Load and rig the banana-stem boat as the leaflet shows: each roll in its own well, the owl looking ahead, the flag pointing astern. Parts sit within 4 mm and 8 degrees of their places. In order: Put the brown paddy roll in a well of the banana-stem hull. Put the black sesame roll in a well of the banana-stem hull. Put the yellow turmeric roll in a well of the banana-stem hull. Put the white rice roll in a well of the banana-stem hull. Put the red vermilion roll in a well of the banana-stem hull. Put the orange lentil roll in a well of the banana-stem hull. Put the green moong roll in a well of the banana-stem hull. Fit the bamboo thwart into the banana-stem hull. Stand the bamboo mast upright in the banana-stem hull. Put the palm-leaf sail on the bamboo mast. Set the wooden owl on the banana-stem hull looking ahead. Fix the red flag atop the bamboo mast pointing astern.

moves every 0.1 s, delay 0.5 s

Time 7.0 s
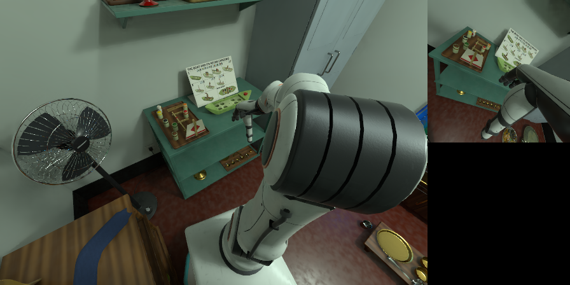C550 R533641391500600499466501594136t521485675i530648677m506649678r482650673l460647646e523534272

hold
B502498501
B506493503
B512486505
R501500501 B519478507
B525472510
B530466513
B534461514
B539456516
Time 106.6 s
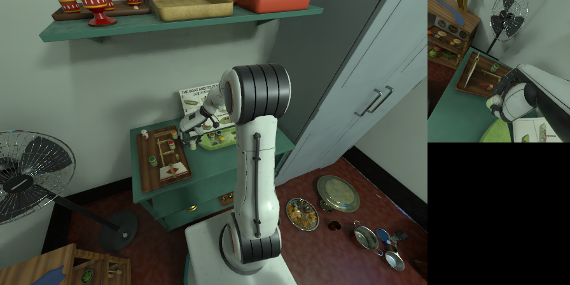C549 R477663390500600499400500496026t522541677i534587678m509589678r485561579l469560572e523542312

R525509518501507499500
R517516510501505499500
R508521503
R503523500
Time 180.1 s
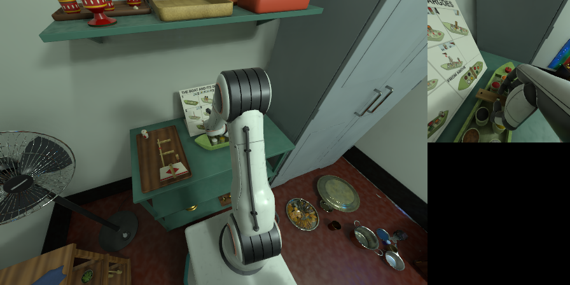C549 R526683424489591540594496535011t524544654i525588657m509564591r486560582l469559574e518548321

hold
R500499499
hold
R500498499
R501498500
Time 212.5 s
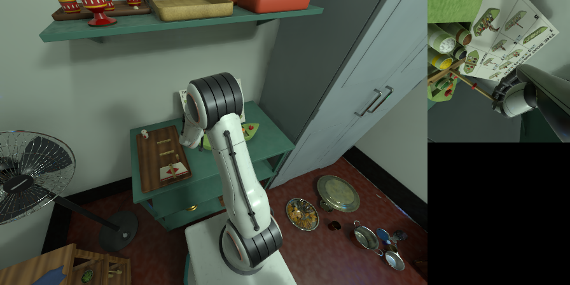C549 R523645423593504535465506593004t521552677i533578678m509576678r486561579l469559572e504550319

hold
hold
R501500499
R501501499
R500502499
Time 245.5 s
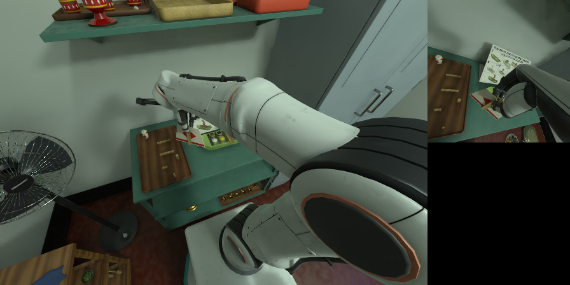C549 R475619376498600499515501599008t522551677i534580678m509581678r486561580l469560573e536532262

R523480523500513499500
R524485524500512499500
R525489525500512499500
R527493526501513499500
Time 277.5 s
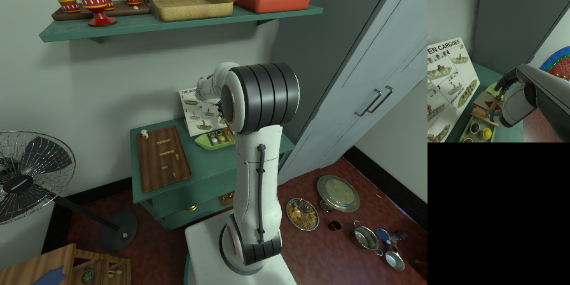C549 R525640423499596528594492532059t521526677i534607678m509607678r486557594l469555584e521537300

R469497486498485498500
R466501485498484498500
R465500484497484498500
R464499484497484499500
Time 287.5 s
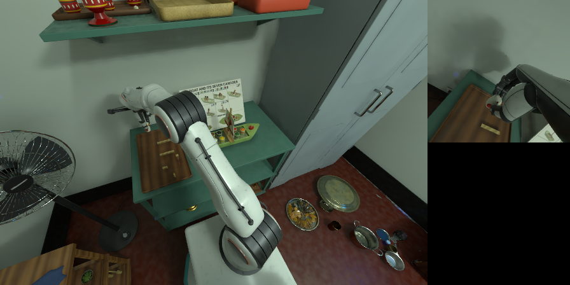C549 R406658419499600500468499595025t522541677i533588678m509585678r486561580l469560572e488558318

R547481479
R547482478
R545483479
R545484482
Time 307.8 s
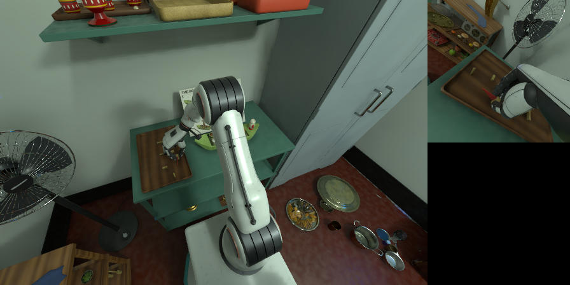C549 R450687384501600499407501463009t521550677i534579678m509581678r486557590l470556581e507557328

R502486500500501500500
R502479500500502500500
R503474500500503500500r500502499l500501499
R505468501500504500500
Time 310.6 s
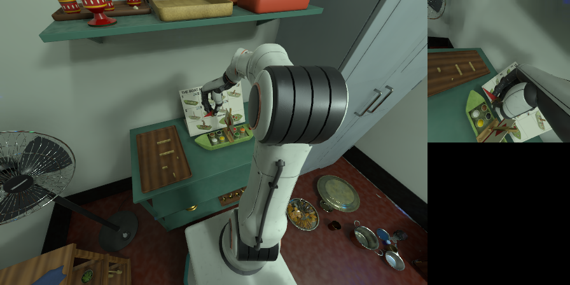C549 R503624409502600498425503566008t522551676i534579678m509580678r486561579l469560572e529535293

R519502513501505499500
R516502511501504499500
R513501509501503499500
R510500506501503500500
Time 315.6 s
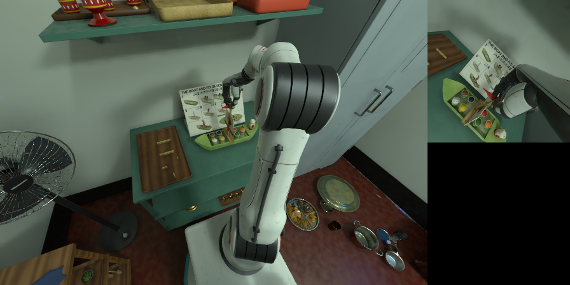C549 R526627424503600497447504585008t522551676i534579678m509580678r486561579l469560572e533537301

R500501498
hold
hold
R500499499
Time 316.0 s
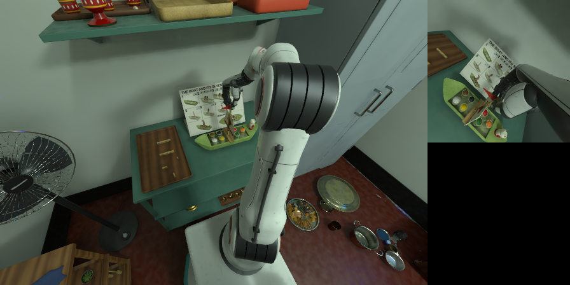C549 R526628424503600497447504585008t522550677i534579678m509580678r486561579l469560572e533537301

hold
hold
R500500499
hold
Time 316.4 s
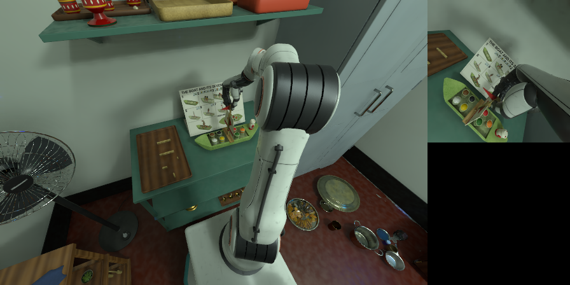C549 R526628423503600497447504585008t522550677i534579678m509580678r486561579l469560572e533537301

R500500499
R500500499t500509497
hold
R501500499
R501500499
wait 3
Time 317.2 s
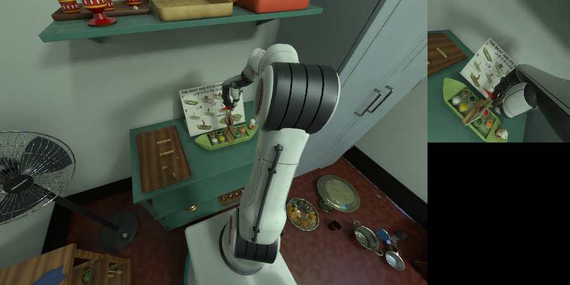C549 R526629423503600497447504585008t522550676i534579678m509580678r486561579l469560572e533537301

R500500499
hold
R500500499
R500500499
hold
R500500499
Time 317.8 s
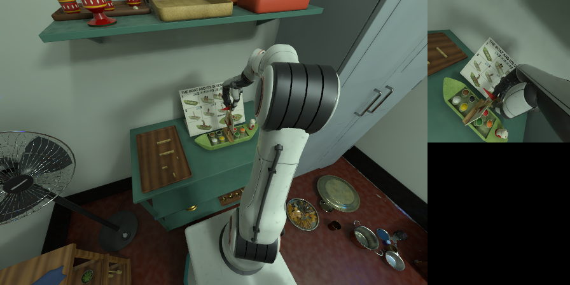C549 R526629423503600497447504585008t522550676i534579678m509580678r486561579l469560572e533537301

hold
hold
hold
hold
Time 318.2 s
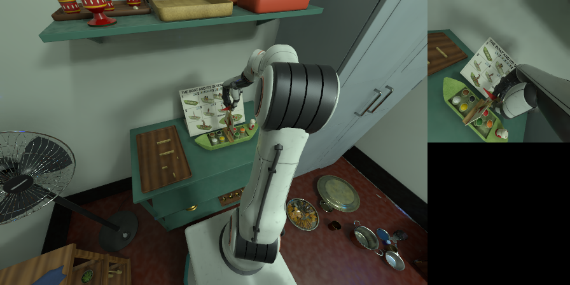C549 R526630423503600497447504585008t522550676i534579678m509580678r486561579l469560572e533537301

R500500498
R500501498
R500501499
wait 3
Rt500504499i500499500m500497499
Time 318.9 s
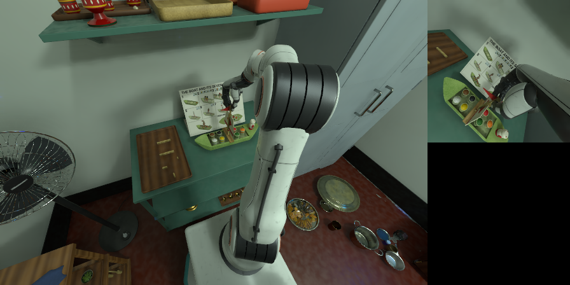C549 R526630423503600498447504585008t522550676i534579678m509580678r486561579l469560572e533537301

Rt500501500i500499500m500499500
Rt500499500i500501500m500501500
Rt500499500i500502500m500502500
Rt500498500i500503500m500503500
Rt500497500i500503500m500503500
Rt500492500i500510500m500510500r500498505l501498504
Rt500487500i500515500m500514500l500498504
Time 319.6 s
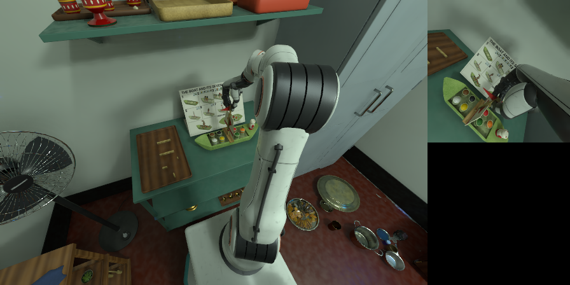C549 R526630423503600498447504585009t522549676i534579678m510580678r486561579l469560572e533537301

Rt500485500i500517500m500516500r500497509l501497508
Rt500491500r500499506l500499505
Rr500500505l500500504
Rm499502500r500500503l500500502
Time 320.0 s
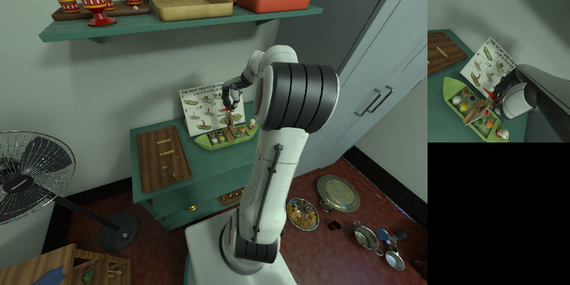C549 R526630423503600497447504585016t522546677i534583678m510584678r486561579l469560572e533537302

Rr500500503l501500502
Rl501500502
Rr500499502l501500502
Rl500499502
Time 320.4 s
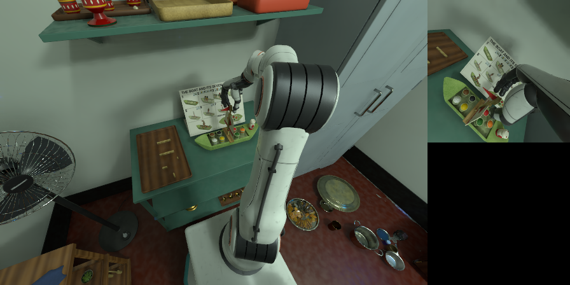C549 R526630423503600497447504585048t522532677i534600678m510600678r486558588l469556580e533537302

Rr500499501l500499501
Rl500499501
R500498499
R500496499
R500492499
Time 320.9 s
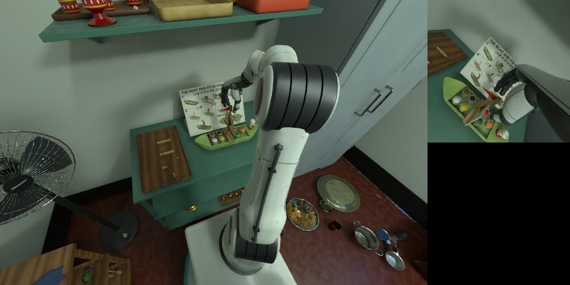C549 R526630423503600497447504585050t522531677i534602678m509602678r486557593l469556584e533537302

R501490498
R501484498
R500476499
R501470497
R504471491
R508477482
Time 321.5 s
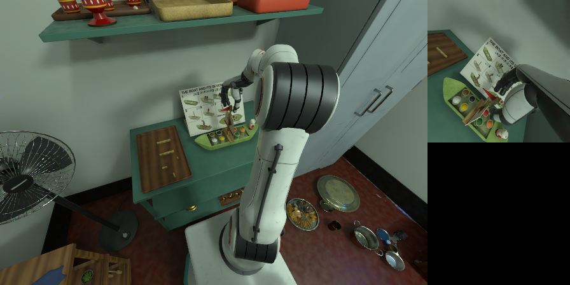C549 R526628423503600498447504585050t522531677i534602678m509602678r486557593l469555585e533537301

R512487471
R513494464
R513496463
R513496463
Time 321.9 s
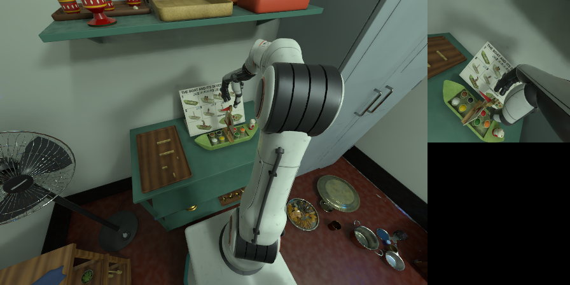C549 R526618423503600498447503585050t522531677i534602678m509602678r486557593l469555585e533536297

R514495464
R514495464
R514495463499500500500
R514495463
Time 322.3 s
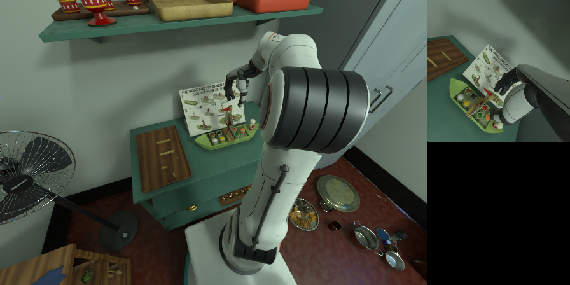C549 R531613410503600498447503585050t522531677i534602678m509602678r486557593l469555585e532533284

R513494464
R513495465498500500500
R512496469
R511496473
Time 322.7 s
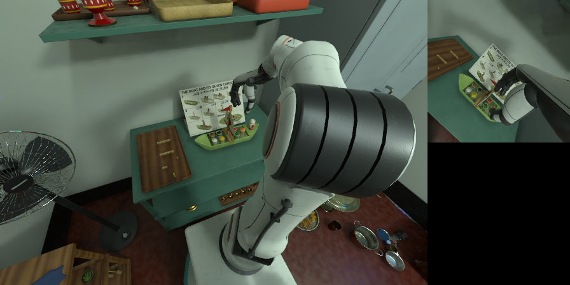C549 R537611395503600499447502585050t522531677i534602678m509602678r486557593l469555585e529532270

R510496476
R508497479
R507499482
R505500487
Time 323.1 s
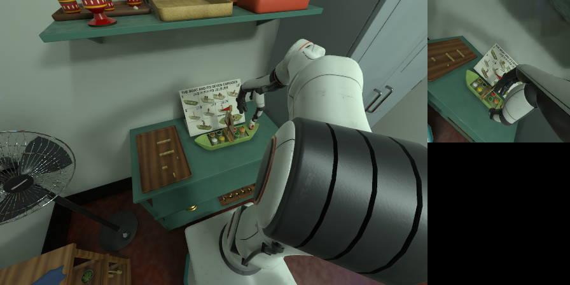C549 R543609380502600500447502585050t522531677i534602678m509602678r486557593l469555585e524533259

hold
hold
hold
hold
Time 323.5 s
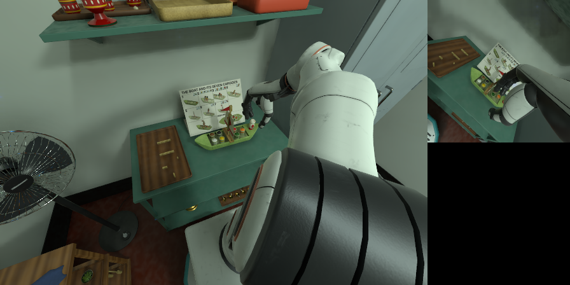C549 R546607371502600499447502585050t522531677i534602678m509602678r486557593l469555585e521534255

hold
R500500501
hold
hold
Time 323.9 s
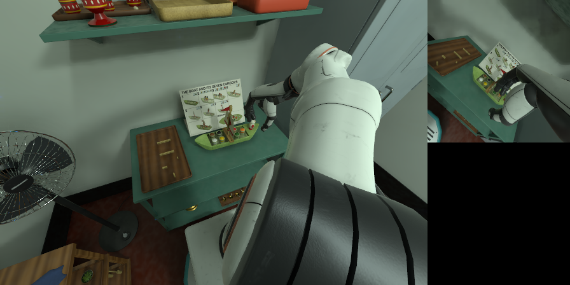C549 R547607368502600498447503585050t522531677i534602678m509602678r486557593l469555585e519534253

hold
hold
hold
hold
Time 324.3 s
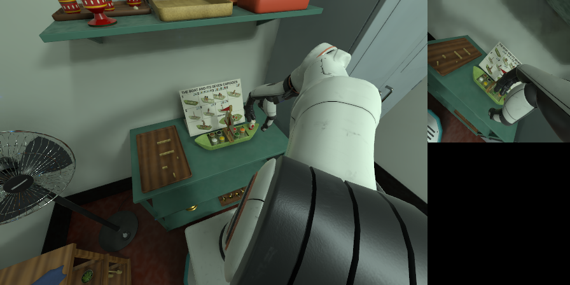C549 R547607368502600498447503585050t522531677i534602678m509602678r486557593l469555585e520534253

hold
hold
hold
hold
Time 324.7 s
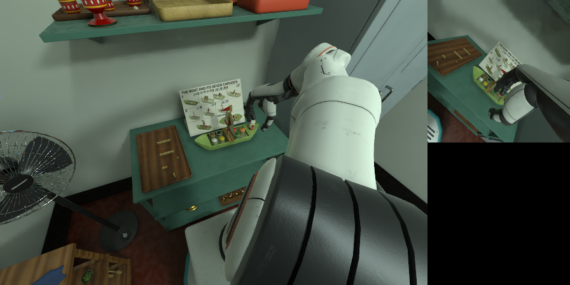C549 R547607368502600498447503585050t522531677i534602678m509602678r486557593l469555585e520534253

hold
hold
hold
hold
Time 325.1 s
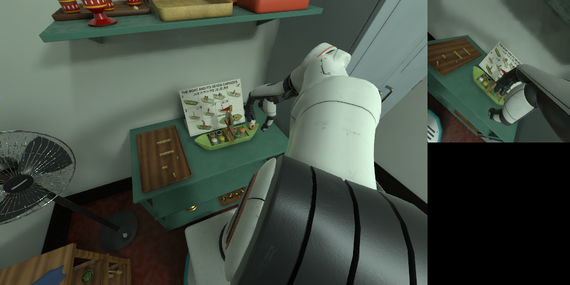C549 R547607368502600498447503585050t522531677i534602678m509602678r486557593l469555585e520534253

done
